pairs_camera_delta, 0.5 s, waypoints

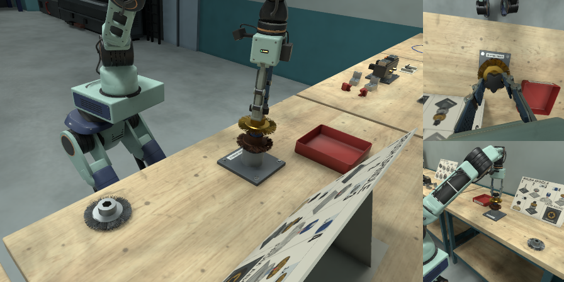R 122 -84 777, -6 86 51, 36 -46 81, 47. Base. Camera 497, 6 -86 -51

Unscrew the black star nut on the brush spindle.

position x=+3 y=-2 z=-1 rotation rx=+3.0 ry=-50.6 rz=-30.8 grip=-10 | base forward=+0 left=+0 turn_left=+0.0
